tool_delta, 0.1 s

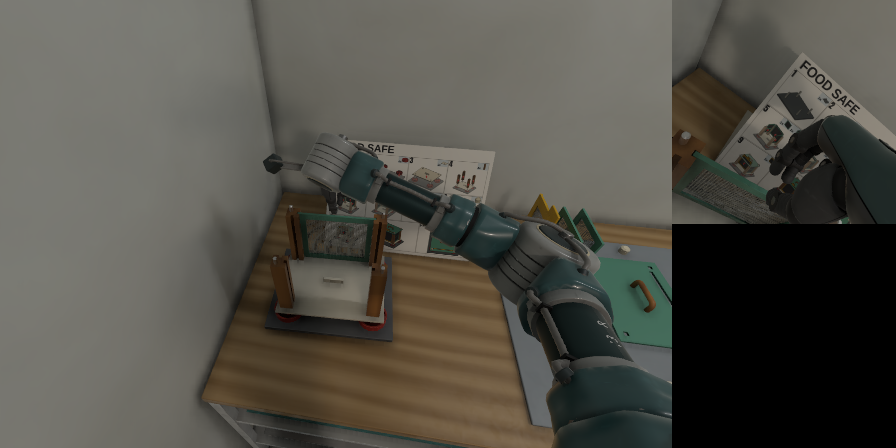R -2 476 518, 2 100 5, 16 -5 99, 12, tips 15 33 125, 24 60 125, 7 60 125, -10 40 66, -21 39 59. Base. Head -7 46. Camera 720, 0 72 69, 100 0 0

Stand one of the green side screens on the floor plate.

R499499486500500497500t499500500i500500500m500500500r500500500l501500500 B500500500
